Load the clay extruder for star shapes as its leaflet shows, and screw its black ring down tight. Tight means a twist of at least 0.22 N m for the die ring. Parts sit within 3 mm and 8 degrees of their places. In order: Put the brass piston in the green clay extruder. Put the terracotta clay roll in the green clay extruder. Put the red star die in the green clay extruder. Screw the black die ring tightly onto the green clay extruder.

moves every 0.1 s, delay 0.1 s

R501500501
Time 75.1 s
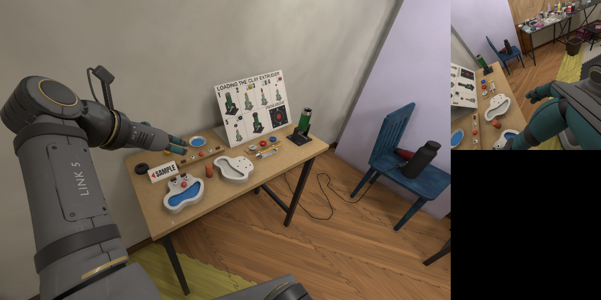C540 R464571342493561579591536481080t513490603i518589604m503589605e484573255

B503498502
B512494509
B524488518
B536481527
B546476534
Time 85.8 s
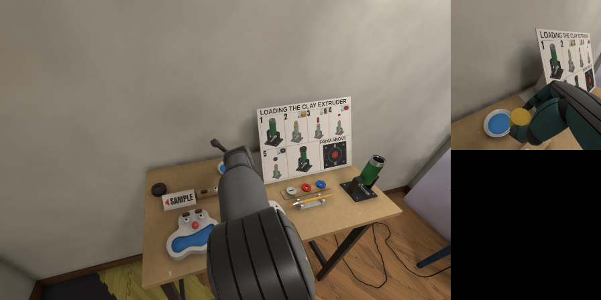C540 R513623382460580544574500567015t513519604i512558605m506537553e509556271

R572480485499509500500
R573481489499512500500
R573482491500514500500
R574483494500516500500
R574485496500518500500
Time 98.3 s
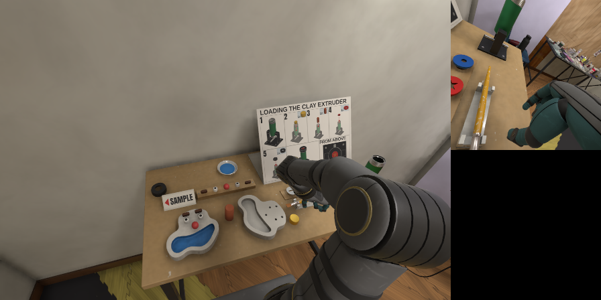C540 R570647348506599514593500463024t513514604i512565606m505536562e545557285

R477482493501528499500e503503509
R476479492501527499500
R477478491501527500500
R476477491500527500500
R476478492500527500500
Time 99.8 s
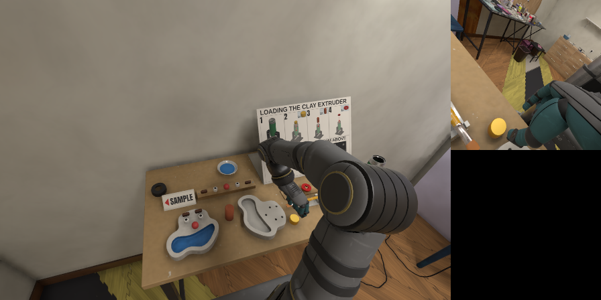C540 R554642344516598508549500413024t513514604i512565606m505536562e544560294

hold
hold
hold
R500501501
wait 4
R502510501e496501505
R504521502e494503510
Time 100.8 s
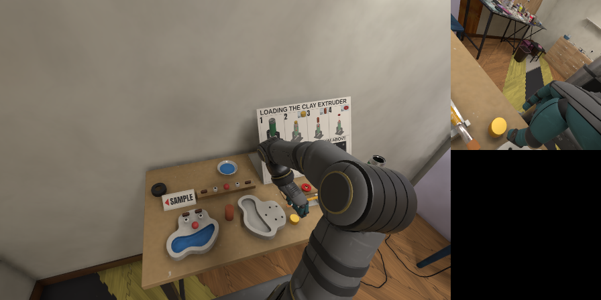C540 R554642344516598508549500413024t513514604i512565606m505536562e544560294

R505529503e492505515
R506532503e492506517
R505529503e492506516
R504526502e493505514
R504522502e493505512
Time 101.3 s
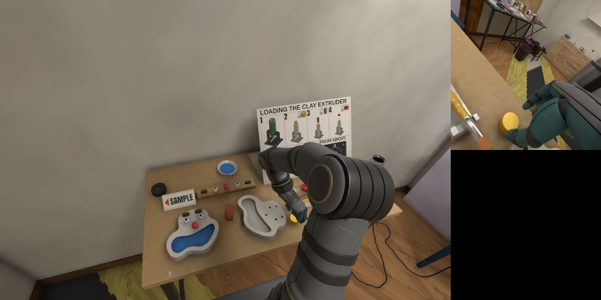C540 R556654345515598508549499413024t513514604i512565606m505536562e542562300

R503519502e494504510
R502513501
hold
hold
hold
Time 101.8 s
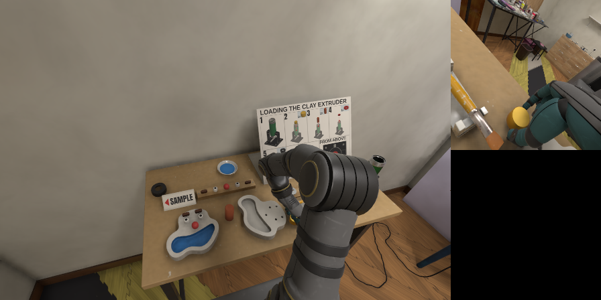C540 R557659345516598508549499413024t513514604i512565606m505536562e540563303

hold
Rt500505500i500494500
R501500500
Rt500505500i500494500
Rt500504500i500494500
R500500500t500499500i500498499
Rt500506499i501492498m500500499
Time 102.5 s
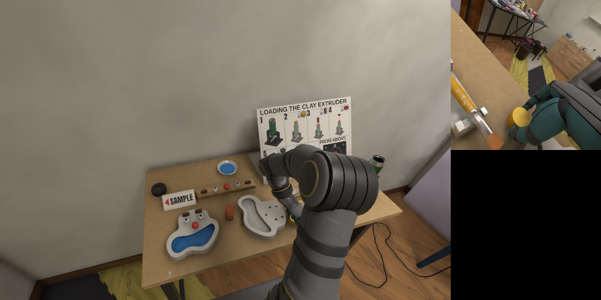C540 R557659345516598508549500413017t513517604i512559605m505536562e540563303

Rt501513497i502486496m500500497
Rt502518495i503483495
Rm500500497
Rt501517496i502483495m500500497
R500494500
R500483500t502517496m500500497
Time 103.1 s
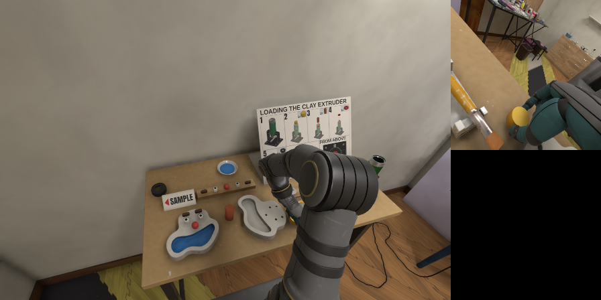C540 R557659345515598508549500413015t513519604i513558605m505536557e540563303

R503469501
R507456503
R514448510500496500500m500501498
R522446521500490500500
R530450531500484500500
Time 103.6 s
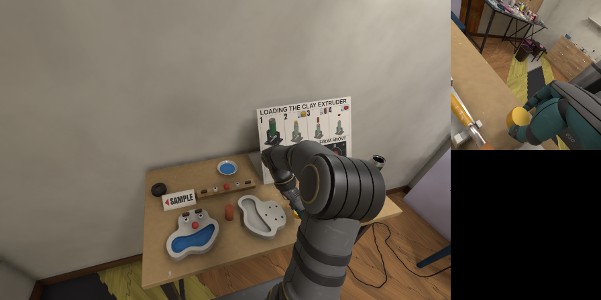C540 R559646346515598509550500413015t513519604i512558605m505537554e538559296

R537456540500480500500
R544462544500478500500
R549466544500477500500
R554468541500476499500
R558470535500475499500
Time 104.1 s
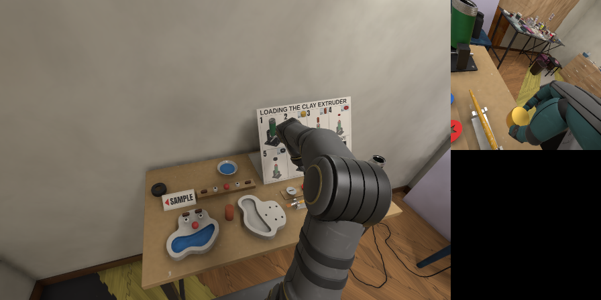C540 R574630361512599512571500429015t513519604i512558605m505537553e541561298

R562472527500474499500e518504500
R565473519501474499500
R568475510501474500500
R570476503501474500500
R571477497501474499500
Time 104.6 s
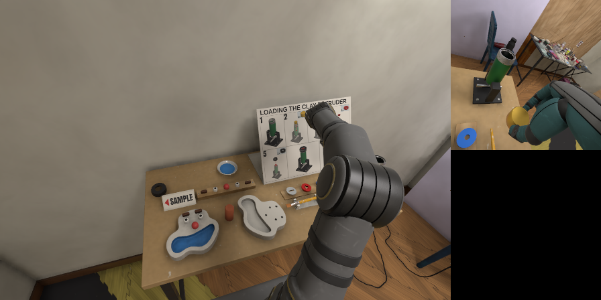C540 R600619370506599515591501459015t513519604i512558605m505537553e547562297

R569478493501475499500
R562480491501478499500
R551484490501482499500t500517495m500501499
R536488492501488499500
R521493495
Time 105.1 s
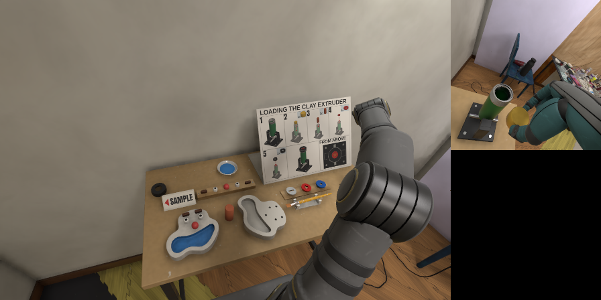C540 R622612367502599517599500485015t513520604i512558605m505538553e553563293

hold
R503499499500499500500
R501499500
hold
hold
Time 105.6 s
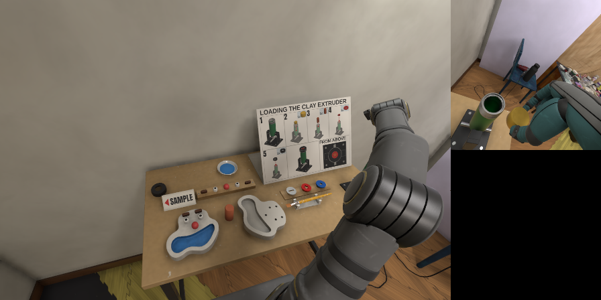C540 R625611366502598517599500488015t512520604i512558605m505538553e554563293

hold
R503502510
R508504520
R512507530
R514509534
R510511527
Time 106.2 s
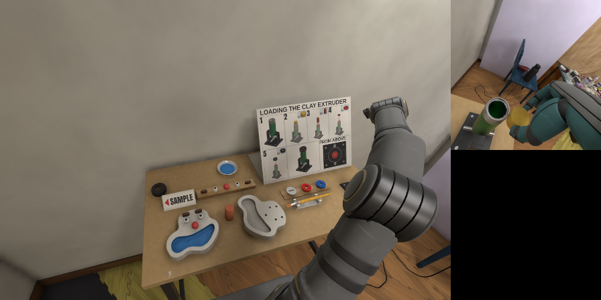C540 R627613372502599517599500488015t512520604i512558605m505538553e558568299

R506513518
R503513508
R501512503
R500508501
Re503501498
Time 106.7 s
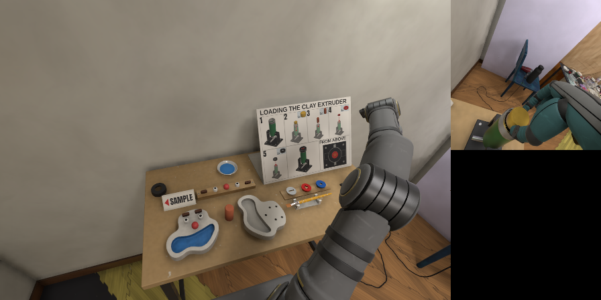C540 R629618377502599517599500488015t512520604i512558605m505538553e560572303

hold
hold
hold
hold
R500501501t501513497i502487497
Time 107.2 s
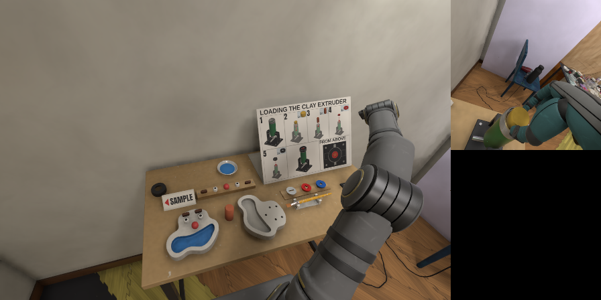C540 R629618377502598517599500488015t512520604i512558605m505538553e561572303

R500501501500499500500t501504499i501496499
Rt500499500i500501500
R500500500500500500500t500499500
R499491499t500499500i500502500
R497480497t500499500i500503500
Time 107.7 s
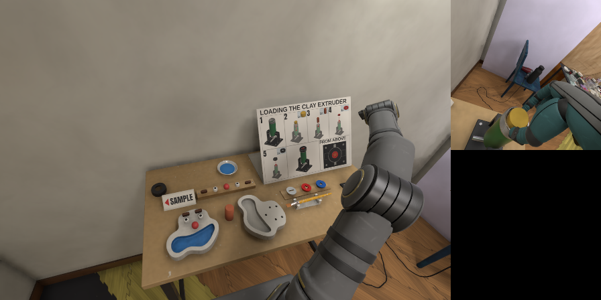C540 R629617377502598517599500488019t512517604i512559605m505538553e561572303

R488467492t500495500i500507500m500499501
R478461486t500491500i500511500m500499505
R469462482m500498506
R466467481t501495500m500499506
R473477486m500500505
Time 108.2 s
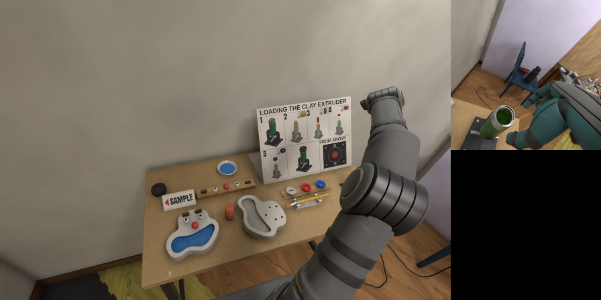C540 R622605373502598518599500488031t512509604i512570605m505536559e555565297

hold
hold
Rm500500501
hold
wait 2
R497502501
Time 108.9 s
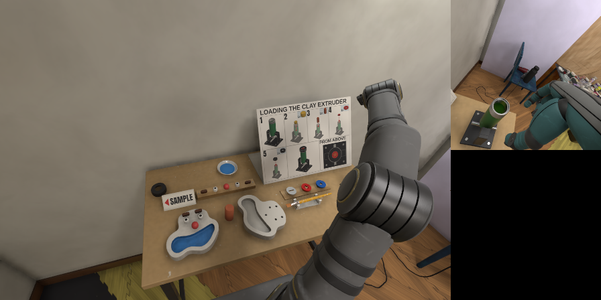C540 R618602370502598517599500488033t513508604i512571605m505537562e552563295

R491507504500499502500
R480515509500499504500e502500499
R466524514500498506500e502500499
R452532518499497507500e502500498
R436538519499496509500e501499497
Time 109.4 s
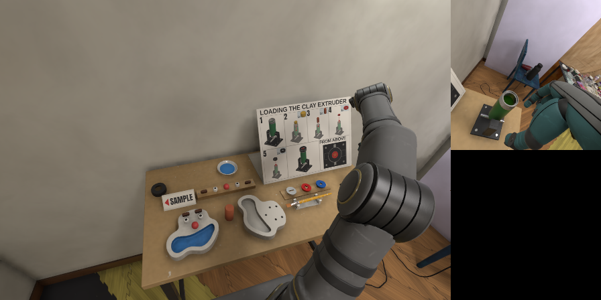C540 R610608374497598517599505490033t513508604i512571605m505537562e552563294

R421541519499495509500e500499497
R407542515499494510500e500498496
R395541509499493509500e499498495
R386538501499491507500e499497494
R381533491500490505500e499496492
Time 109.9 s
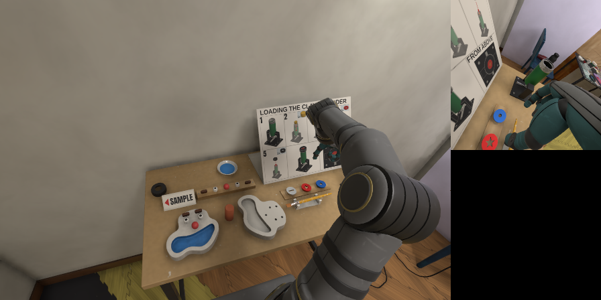C540 R575624379485598515599516497033t513508604i512571605m505537562e552562293

R380527480502488503500e499496491
R384522469504487501500e499496489
R391517459506486499500e499496488
R402513452507486497500e499496488
R415510448509486496500e499496487
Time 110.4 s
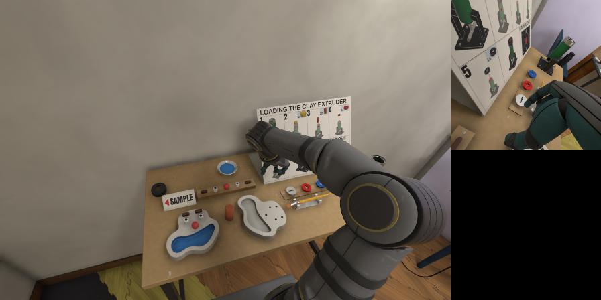C540 R532632369482597518598516514033t513508604i512571605m505537562e551560289

R429508447511486495500e499496487
R442507449512487495500e500496487
R455506453513488496500e500497488
R466505459512489497500e500497490
R475504466511491497500e501498491
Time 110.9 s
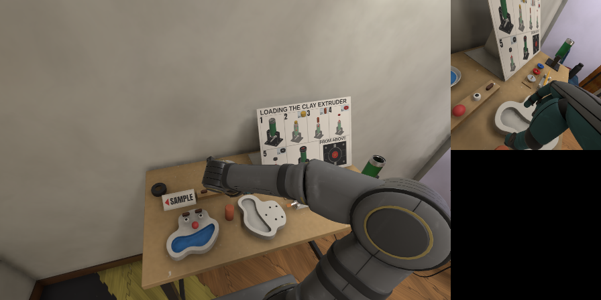C540 R508635349484594531594504534033t513508604i512571605m505537562e550559284

R483503473508492498500e500498493
R489503481506495498500e500499495
Re501500497
R497501495
hold
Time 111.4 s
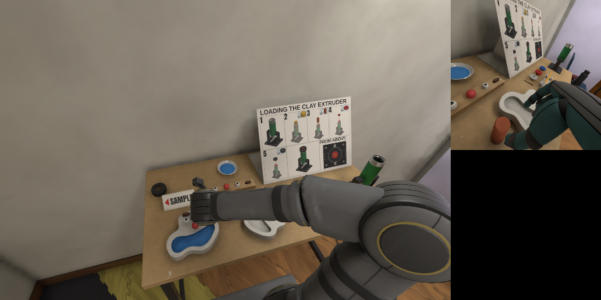C540 R504636343485592537592500539033t513508604i512571605m505537562e550558282

R500500500500499500500
hold
hold
hold
R499508504
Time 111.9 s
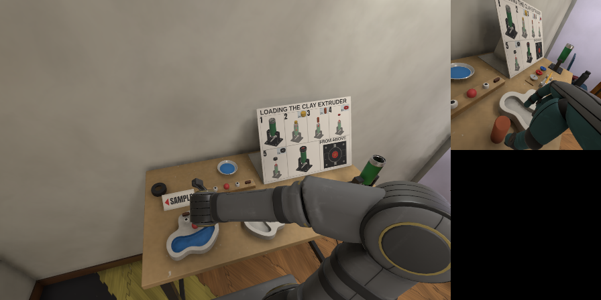C540 R504636343484592537592500540033t513508604i512571605m505537562e551558282

R498517508
R496525512
R496528513
R496527513500500501500e449489491
R497524512
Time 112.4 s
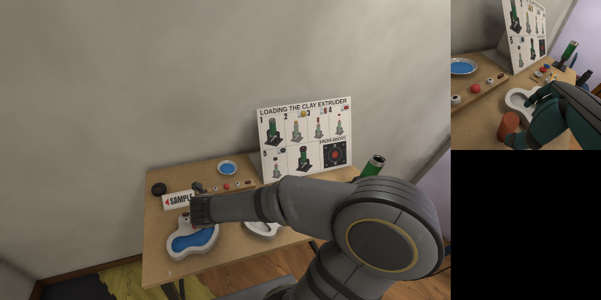C540 R503644347485592537592500540033t513508604i512571605m505537562e538555281

R499516509
hold
hold
R500501501
hold
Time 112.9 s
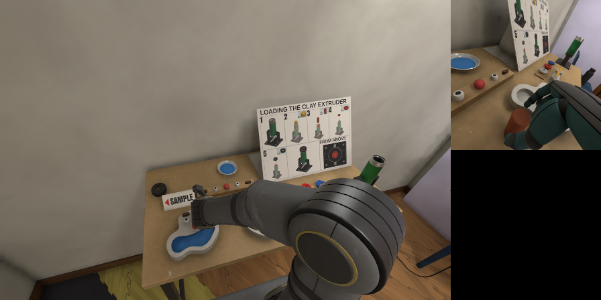C540 R502648349484592537592500540033t513508604i512571605m505537562e529554279

hold
hold
Rt500504500i500496500
Rt500506500i500494500
hold
Rt500504500i500495500
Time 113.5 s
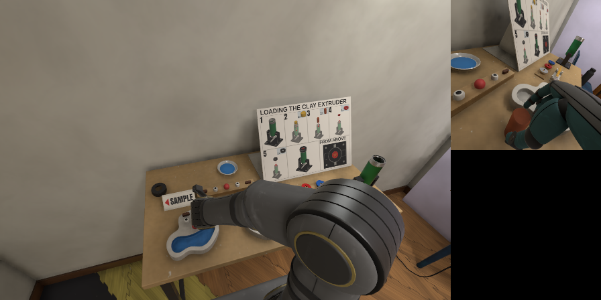C540 R502649349484592537592500540026t513512604i512566605m505537562e528554279

Rt500504500i500495500
Rt500504500
Ri501496500
Rt500504500i500496500
Ri500496500
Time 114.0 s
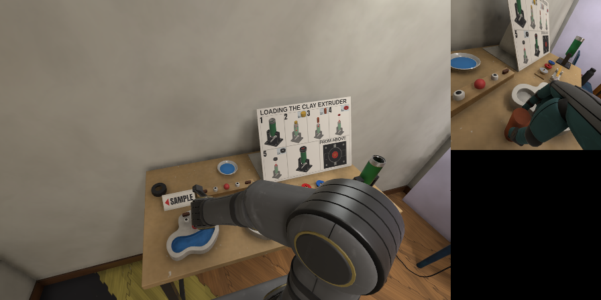C540 R502649349484592537592500540018t513517604i513560605m505537562e528554279

Rt500504500i500496500
Rt500499500i501500500
Rt500504499i501496499
R500498500t500508498i501492498m500500497
R500488500t501510498i501490498
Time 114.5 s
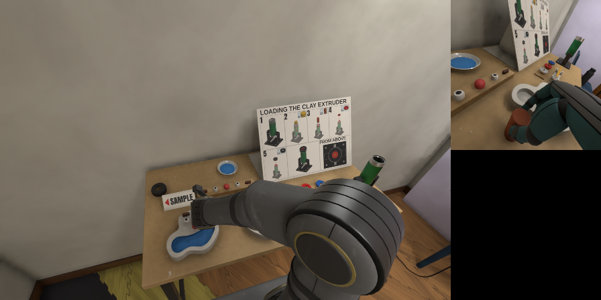C540 R502648349484592537592500540015t513519604i513558605m505537561e529554279

R501475501
R507460502t501510498m500500497
R517450504500501500500i501490498
R533449508500504500500m500500497
R549454512500508500500m500500497e561522490
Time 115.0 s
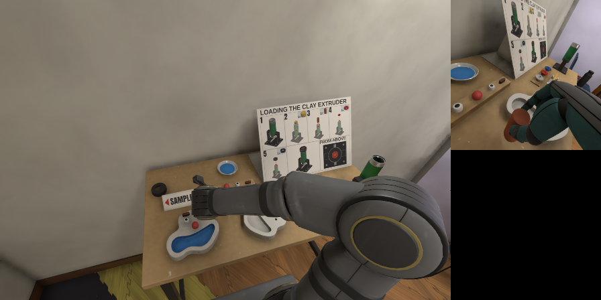C540 R506635349484592537592501539014t513520604i513557605m505537557e550558283

R562464515500510500500e551521482
R570472517500511499500
R574478518500511499500m500501498
R575481518500512499500
R576483517500512499500
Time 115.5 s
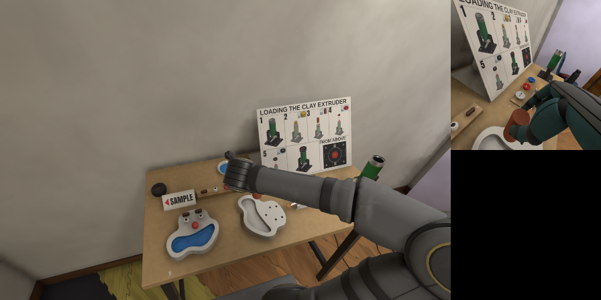C540 R531624355489592538596501527014t513520604i513557605m505538553e567566275

R576483516501511499500
R576484514501511499500
R577484512501510500500
R577483510500510500500
R577483509500510500500
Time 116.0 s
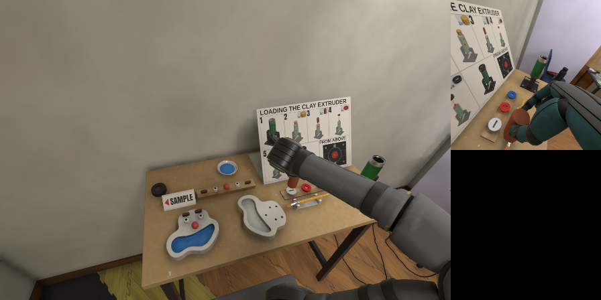C540 R560618360494592540599501513015t513520604i513557605m505538553e573571267

R577483507500510499500
R577483506500509499500
R577483505500509499500
R577482505500509499500
R576481505500509499500e506506506
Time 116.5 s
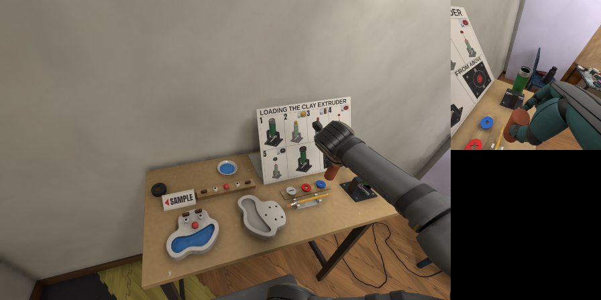C540 R589611363499592540600501501015t513520604i513557605m505538553e575574264

R575480506500509499500e507507511
R574480506500509499500e508508517
R570480507501509499500
R559482507501508499500
R546485507501506499500
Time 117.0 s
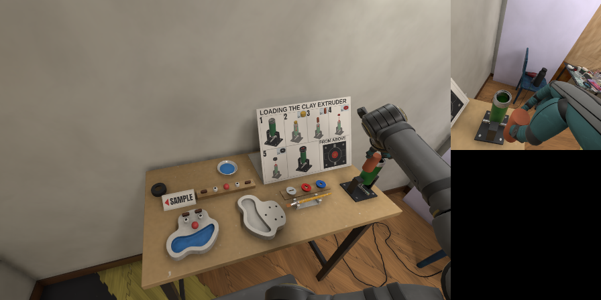C540 R617604364503592540599501490015t513520604i513557605m505538553e578576270

R529490505500504499500t502510498
hold
hold
hold
hold
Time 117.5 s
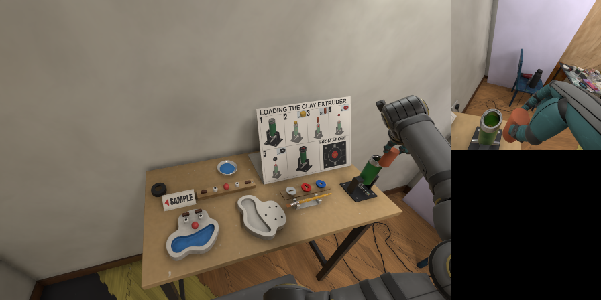C540 R624601365506592539599500486015t514520604i513557605m505538553e578577273

hold
hold
R499499501
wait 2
R503501511
R508503522
R513506532
R515509536
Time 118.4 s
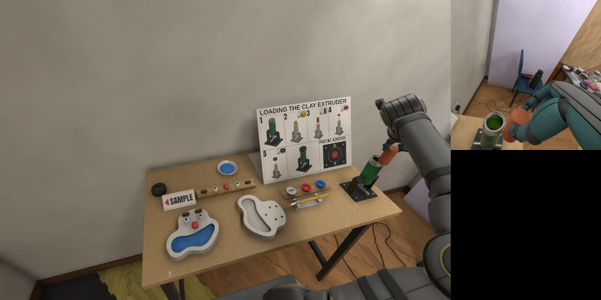C540 R627602371505592539599500486015t514520604i513557605m505538553e579578279

R512513528e504515530
R508515519
R504517509
R501518504
R500521502
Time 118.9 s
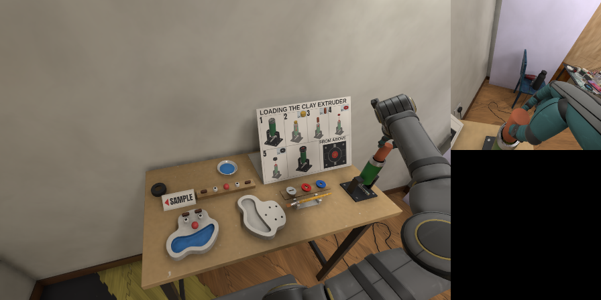C540 R629607377505592539599500486015t514520604i513557605m505538553e580582286

R499523501
R499524501
R499522500
R500516500
hold
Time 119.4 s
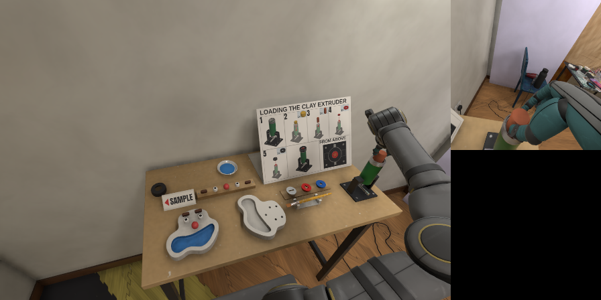C540 R629616377506592539599500486015t514520604i513557605m505538553e582584284

hold
R499501500
hold
hold
Rt500508499i501493498
R499500501500499500500t500503500i500497500
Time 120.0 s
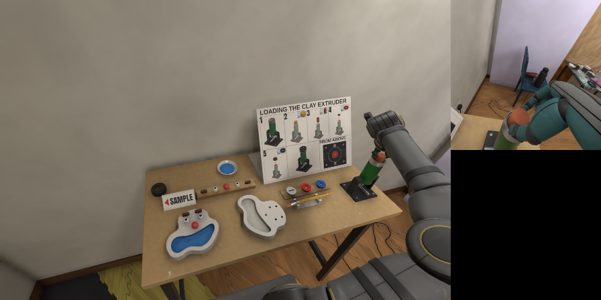C540 R629617377506592540599500486015t514520604i513557605m505538553e582584284

Rt500499500i500501500
R499498500500500500500t500499500i500501500
R498489497t500498500i500502500
R494481493t500498500i500502500e498494494
R481485491502499500500t500494500i500507500m500499503e498492485
